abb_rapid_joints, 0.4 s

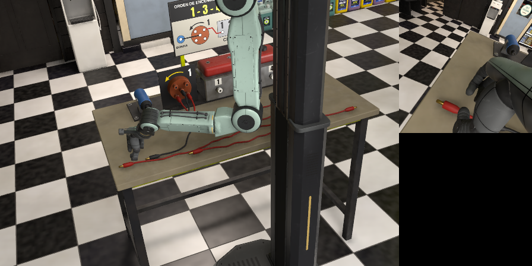R joints 24 -8 100 -29 -63 75, 468 -250 51, 29 1 -96, 6 -100 1, 15, tips 22 32 128, 23 81 131, 8 52 90, -13 48 80. Torso joints 845. Base. Camera 458 1224 1074, -15 -82 -55, -97 24 -9
MoveAbsJ [23.9,-7.8,99.7,-29.1,-62.8,74.9], vmax, fine, tool0;
g_MoveTo 15.3;
Set_thumb [22.0,32.2,128.2];
Set_index [22.8,81.1,130.8];
Set_middle [8.3,52.1,89.6];
Set_ring [-13.4,48.2,79.7];
Set_torso [844.6];
Set_base [0.0,0.0,0.0];

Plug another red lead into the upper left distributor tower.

MoveAbsJ [24.2,-7.8,97.7,-29.2,-60.7,75.9], vmax, fine, tool0;
Set_thumb [22.1,32.2,128.2];
Set_index [22.6,81.0,130.9];
Set_middle [8.3,52.1,88.9];
Set_ring [-13.4,48.2,79.8];
